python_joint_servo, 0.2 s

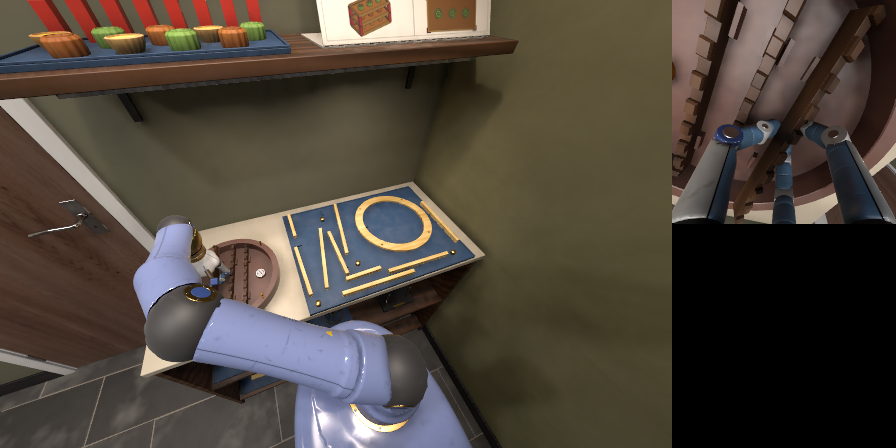R joints -70 60 -55 75 50 69 -73, 487 371 873, 0 1 -100, 8 100 1, 6, tips 0 -12 145, 9 6 144, -9 5 144. Torso joints 507. Base. Camera 15 124 1531, 65 -23 -73, -33 -94 0
arm.servo_j([-1.228, 1.049, -0.959, 1.313, 0.868, 1.207, -1.272])
arm.gripper.move(0.006)
arm.move_thumb(0.000, -0.012, 0.145)
arm.move_index(0.009, 0.006, 0.144)
arm.move_middle(-0.009, 0.005, 0.144)
torso.move(0.507)
base.move(0.000, 0.000, 0.000)

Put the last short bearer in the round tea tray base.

arm.gripper.move(0.005)
arm.move_index(0.009, 0.005, 0.144)
arm.move_middle(-0.010, 0.005, 0.143)
